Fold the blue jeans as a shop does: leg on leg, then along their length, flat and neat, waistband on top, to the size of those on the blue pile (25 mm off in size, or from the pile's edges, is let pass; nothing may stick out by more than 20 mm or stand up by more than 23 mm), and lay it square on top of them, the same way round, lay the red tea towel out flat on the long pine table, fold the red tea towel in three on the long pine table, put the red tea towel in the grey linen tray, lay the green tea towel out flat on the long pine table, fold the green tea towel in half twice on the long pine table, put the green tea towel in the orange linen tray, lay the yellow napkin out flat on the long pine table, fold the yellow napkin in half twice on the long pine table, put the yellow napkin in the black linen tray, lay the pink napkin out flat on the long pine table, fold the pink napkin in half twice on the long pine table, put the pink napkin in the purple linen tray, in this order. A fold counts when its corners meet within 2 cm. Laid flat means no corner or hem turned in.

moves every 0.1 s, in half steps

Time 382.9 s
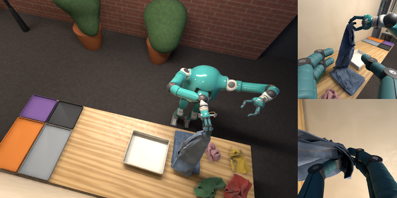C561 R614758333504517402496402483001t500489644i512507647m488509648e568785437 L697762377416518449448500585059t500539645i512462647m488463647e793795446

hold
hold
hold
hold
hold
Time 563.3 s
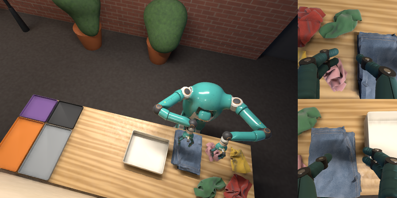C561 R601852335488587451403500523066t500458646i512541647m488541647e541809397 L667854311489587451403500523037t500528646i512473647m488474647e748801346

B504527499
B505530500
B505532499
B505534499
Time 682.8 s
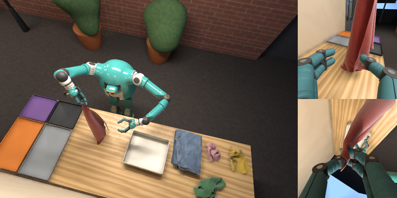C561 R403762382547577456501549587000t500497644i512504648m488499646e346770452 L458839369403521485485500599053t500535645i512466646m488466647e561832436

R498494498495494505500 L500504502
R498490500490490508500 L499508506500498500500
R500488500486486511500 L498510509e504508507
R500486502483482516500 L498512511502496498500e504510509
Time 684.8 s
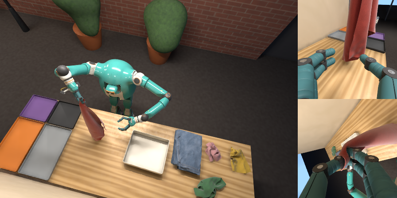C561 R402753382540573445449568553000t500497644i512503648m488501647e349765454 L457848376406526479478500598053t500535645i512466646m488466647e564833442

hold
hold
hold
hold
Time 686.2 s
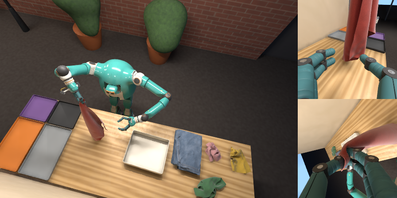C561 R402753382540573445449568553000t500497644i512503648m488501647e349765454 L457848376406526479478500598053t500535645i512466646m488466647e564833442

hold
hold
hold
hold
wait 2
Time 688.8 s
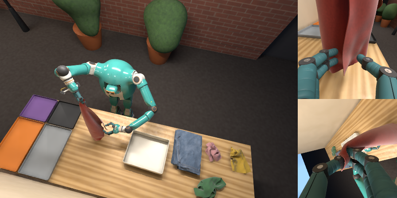C561 R402753382540573445449568553000t500497644i512503648m488501647e349765454 L422873376406530513514501599040t500529645i512472647m488472647e532854418

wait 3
L500502500
hold
L500502500
hold
hold
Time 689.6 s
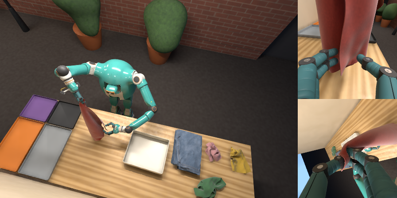C561 R402753382540573445449568553000t500497644i512503648m488501647e349765454 L422874376406530513514501599040t500529645i512472647m488472647e532854419

hold
Lt500495500i500505500m500505500
hold
Lt500495500i500505500m500505500
Lt500495500i500505500m500505500
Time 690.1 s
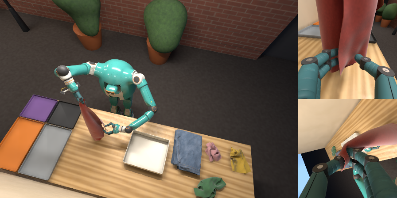C561 R402753382540573445449568553000t500497644i512503648m488501647e349765454 L422874376406530513514501599030t500524645i512477647m488477647e532854419

Lt500495500i500505500m500505500
Lt500495500i500505500m500505500
Lt500495500i500505500m500505500
Lt500495500i500505500m500505500
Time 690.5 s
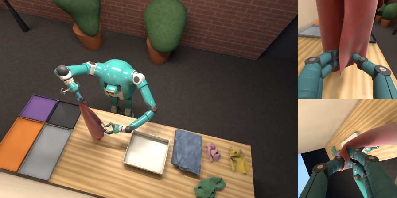C561 R402753382540573445449568553000t500497644i512503648m488501647e349765454 L422874376406530513514501599018t500518645i512483647m488483647e532854419

Lt500495500i500505500m500505500
Lt500495500i500506500m500505500
Lt500495500i500506500m500505500
Lt500495500i500506500m500505500
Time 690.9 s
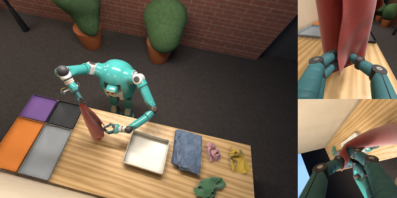C561 R402753382540573445449568553000t500497644i512503648m488501647e349765454 L422874376406530513514501599006t500512645i512489647m488489647e532854419

Lt500495500i500506500m500505500
Lt500495500i500506500m500505500
Lt500495500i500506500m500506500
Lt500495500i500507500m500506500
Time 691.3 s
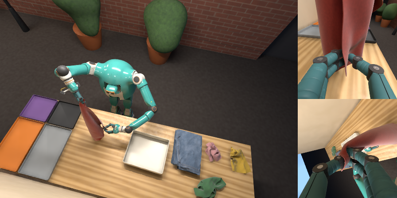C561 R402753382540573445449568553000t500497644i512503648m488501647e349765454 L422874376406530513514501599000t500509647i512493648m488493648e532854419

Lt500498499i500507499m500507499
Lt500492496i500508496m500506497
Lt500481491i500516492m500514493
Lt500472484i500522488m500520489
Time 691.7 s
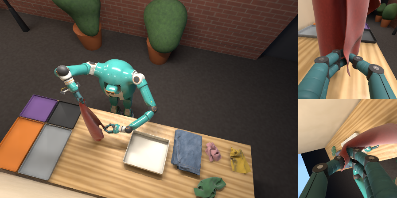C561 R402753382540573445449568553000t500497644i512503648m488501647e349765454 L422874376406530513514501599000t500509647i512495648m488495647e532854419

Lt500470482i500524486m500522488
hold
hold
hold
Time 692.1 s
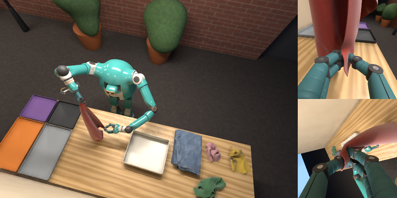C561 R402753382540573445449568553000t500497644i512503648m488501647e349765454 L422874376406530513514501599000t500507646i512495648m488497647e532854419

hold
hold
hold
hold
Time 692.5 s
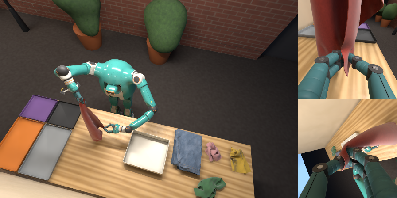C561 R402753382540573445449568553000t500497644i512503648m488501647e349765454 L422874376406530513514501599000t500507646i512495648m488497647e532854419

hold
hold
hold
hold
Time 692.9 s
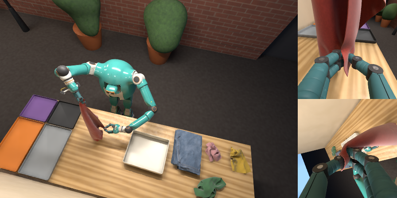C561 R402753382540573445449568553000t500497644i512503648m488501647e349765454 L422874376406530513514501599000t500507646i512495648m488497647e532854419

hold
hold
hold
hold
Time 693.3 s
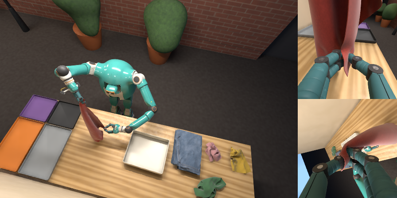C561 R402753382540573445449568553000t500497644i512503648m488501647e349765454 L422874376406530513514501599000t500507646i512495648m488497647e532854419

hold
hold
hold
hold
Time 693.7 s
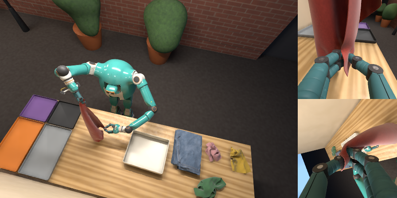C561 R402753382540573445449568553000t500497644i512503648m488501647e349765454 L422874376406530513514501599000t500507646i512495648m488497647e532854419

hold
hold
hold
hold
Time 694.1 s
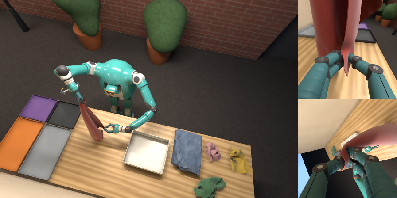C561 R402753382540573445449568553000t500497644i512503648m488501647e349765454 L422874376406530513514501599000t500507646i512495648m488497647e532854419

hold
hold
hold
hold
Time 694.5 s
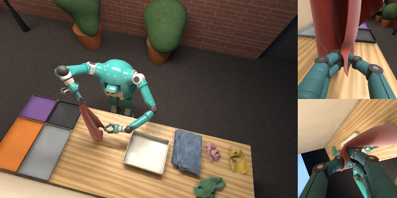C561 R402753382540573445449568553000t500497644i512503648m488501647e349765454 L422874376406530513514501599000t500507646i512495648m488497647e532854419

hold
hold
hold
hold
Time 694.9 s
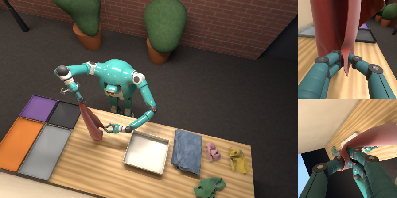C561 R402753382540573445449568553000t500497644i512503648m488501647e349765454 L422874376406530513514501599000t500507646i512495648m488497647e532854419

hold
hold
hold
hold
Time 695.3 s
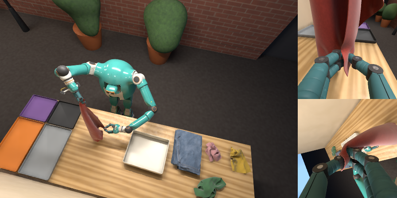C561 R402753382540573445449568553000t500497644i512503648m488501647e349765454 L422874376406530513514501599000t500507646i512495648m488497647e532854419

hold
hold
hold
hold
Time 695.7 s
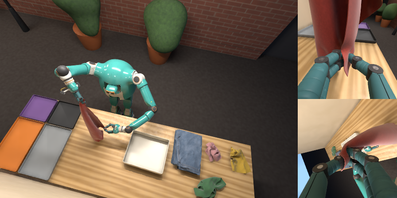C561 R402753382540573445449568553000t500497644i512503648m488501647e349765454 L422874376406530513514501599000t500507646i512495648m488497647e532854419

hold
hold
R497504503498498502500 L512496499500500498500
R493508506495496507500 L528488498497498497500
R487514507494492511500 L546482496493496495500
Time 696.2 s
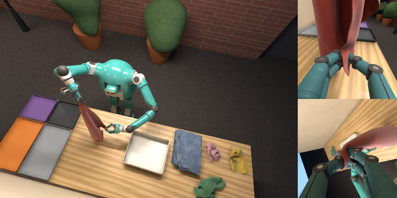C561 R401754382539573444446567550000t500497644i512503648m488501647e347766455 L426872375406532512513502599000t500507646i512495648m488497647e534852419

R483522508494486518500 L562478493492494493500
R479530507491482523500 L577472487490494492500
R477534507489482525500 L585468486488494490500
R475536507489480525500 L587466487488494490500e558450530
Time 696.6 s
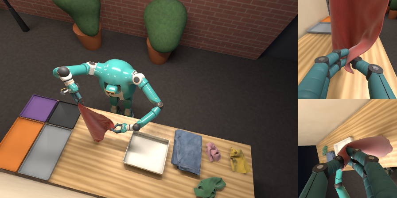C561 R396761384534575443429560537000t500498644i512502648m488501647e341769456 L443866373408539504508509599000t500507646i512496648m488497646e546845424

R475536507489480527500 L585464488490492490500
R475536507489480527500 L581462489490492490500t500474484i500522488
R475536507489480527500 L576462490488494490500
R479536507489480525500 L568464493487494488500
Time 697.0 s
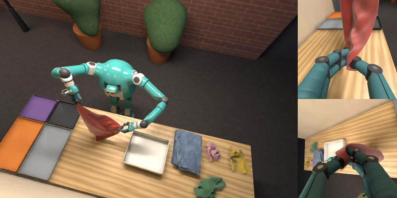C561 R391769385527576442414547521000t500498643i512502648m488501647e335773458 L460858370411546495504518598000t500505645i512497647m488497646e556835432

R483536508489480525500 L561466497487492488500
R487536507489478527500 L551466497490492490500
R489536504491476526500 L544466497490494490500
R488538503493476524500 L544466497492494490500
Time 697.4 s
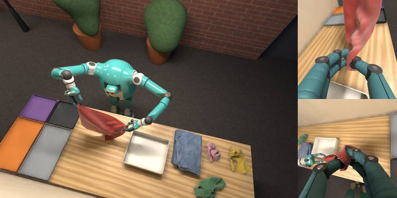C561 R388777387523577440405530502000t500498643i512501647m488501647e330777459 L471851369416552486500526597000t500505645i512497647m488498646e563826438

R488536503495476524500 L545464498492494490500
R489534504495476524500 L543464499492496490500
R489534506493476524500 L542466497492496490500
R489534506493476524500 L542466497492494490500
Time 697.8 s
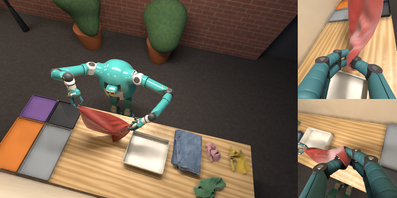C561 R386784388520578440402512484000t500499643i512501647m488502648e326781460 L481843369421557480499532595000t500505645i512497647m488498646e566818444

R488534509493476524500m500478487 L543468501492494490500e511454530
R488534511493476524500 L541468501492494490500
R490532512495476524500 L539468500492494490500
R490534512495476526500 L534474499494494489500
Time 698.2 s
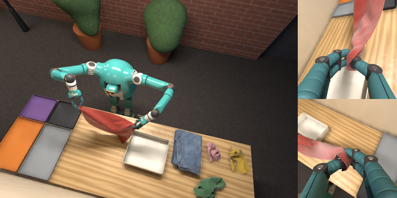C561 R383792390516578440406493466000t500499643i512500647m488502648e322784463 L490837369427562472497538593000t500505645i512497647m488498646e568809450

R492530510493476524500 L533470499492494490500
R492530512493476524500 L531468500491494488500
R493532514495476524500 L529470502491494488500
R495532513495476524500 L527468502492494490500
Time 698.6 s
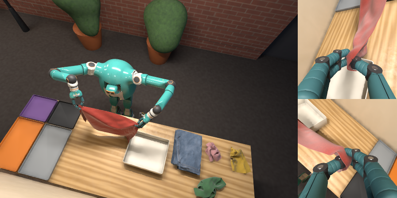C561 R382799393513578438417475450000t500499643i512500647m488503648e319786465 L497830369434566465496544590000t500505645i512497647m488498646e569803455

R496532511493476524500t500520488 L526466505492494490500
R497532513493474524500 L524466505492496490500
R498530517493474524500 L522468506492496490500
R498528517493476524500 L517470504492494490500
